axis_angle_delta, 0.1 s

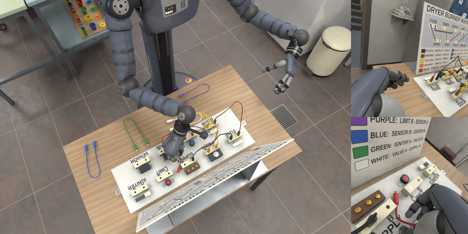R 598 -282 30, 12 4 -99, 31 -95 0, 7, tips 15 31 124, 15 62 125, 6 44 74, -10 40 66, -21 39 60. L 539 236 139, -15 -79 -59, -96 25 -9, 96, tips 15 12 123, 21 -106 124, 4 -106 125, -13 -107 122, -28 -104 102. Camera 941 -442 1131, -42 20 -89, 51 86 -4

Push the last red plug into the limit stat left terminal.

right position: 0.0 0.0 0.0; gripper: 0.0; thumb: 0.0 0.5 0.0; index: 0.0 -0.4 0.0; middle: 0.0 0.0 0.0; ring: 0.0 0.0 0.0; little: 0.0 0.0 0.0
left position: 0.0 0.0 0.0
